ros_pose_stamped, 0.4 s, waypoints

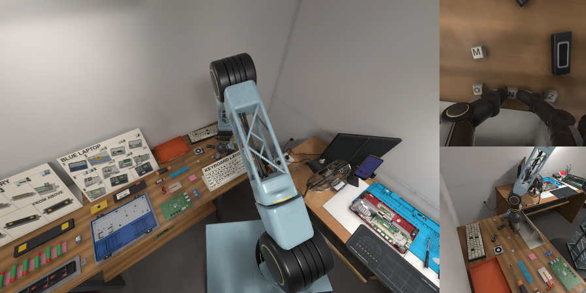R 675 112 24, -1 0 -100, 52 -85 -1, 11, tips 0 -19 176, 30 124 158, 0 15 178, -30 120 161. Camera 16 197 956, 63 -5 -77, -8 -100 0
pose: {position: {x: 0.6751, y: 0.1124, z: 0.0240}, orientation: {x: -0.963, y: -0.270, z: 0.004, w: 0.003}}
gripper: {position: 0.0110}
thumb: {thumb_x: 0.0000, thumb_y: -0.0192, thumb_z: 0.1762}
index: {index_x: 0.0303, index_y: 0.1238, index_z: 0.1576}
middle: {middle_x: 0.0000, middle_y: 0.0151, middle_z: 0.1782}
ring: {ring_x: -0.0303, ring_y: 0.1199, ring_z: 0.1612}

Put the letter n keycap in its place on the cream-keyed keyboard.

pose: {position: {x: 0.6810, y: 0.1130, z: 0.0461}, orientation: {x: -0.963, y: -0.270, z: 0.003, w: 0.000}}
gripper: {position: 0.0000}
thumb: {thumb_x: 0.0000, thumb_y: -0.0109, thumb_z: 0.1727}
index: {index_x: 0.0303, index_y: 0.1110, index_z: 0.1677}
middle: {middle_x: 0.0000, middle_y: 0.0028, middle_z: 0.1726}
ring: {ring_x: -0.0303, ring_y: 0.1094, ring_z: 0.1694}
